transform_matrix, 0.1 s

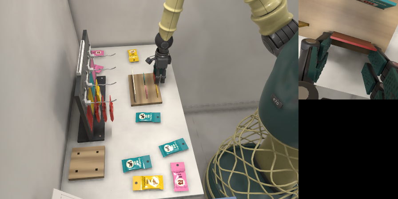R 511 -469 44, 7 -1 -100, -15 -99 0, 59. Base. Camera 836 439 951, -19 -63 -75, -96 28 0
matrix: 0.986 -0.153 0.071 0.511 -0.153 -0.988 -0.008 -0.469 0.072 -0.003 -0.997 0.044; gripper: 0.059
base: 0.000 0.000 0.000

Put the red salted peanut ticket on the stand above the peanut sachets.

matrix: 0.986 -0.153 0.069 0.511 -0.152 -0.988 -0.016 -0.470 0.070 0.005 -0.998 0.043; gripper: 0.054
